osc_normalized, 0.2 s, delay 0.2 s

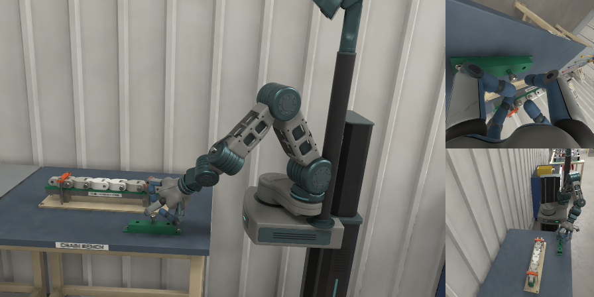R 475 143 85, 64 -38 -67, 60 -31 74, 26, tips 0 -22 128, 26 0 157, 0 23 128, -26 0 157. Base. Camera 302 1239 636, -3 -96 -29, -100 1 6

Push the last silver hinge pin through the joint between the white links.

[0.006, -0.004, -0.026, 0.000, 0.000, 0.000, 0.68, 0.000, 0.000, 0.000, 0.000, 0.000, 0.000, 0.000, 0.000, 0.000, 0.000, 0.000, 0.000, 0.000, 0.000, 0.000]
